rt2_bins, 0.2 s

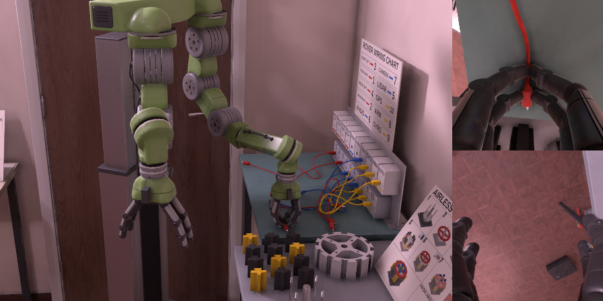R 296 -618 265, 0 0 -100, 100 7 0, 126, tips 18 -74 147, 18 74 147, -18 74 147, -18 -74 147. L 438 -6 17, 0 0 -100, 86 51 0, 0, tips 18 6 147, 18 -6 147, -18 -12 147, -18 11 147. Base. Camera 847 -1629 918, -33 87 -37, 93 36 1

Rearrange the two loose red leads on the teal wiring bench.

0 128 128 128 128 128 128 0 128 128 128 128 128 128 128 128 128 128 128 128 128 128 128 128 128 128 220 128 145 133 128 107 136 128 109 136 128 147 136 128 128 128
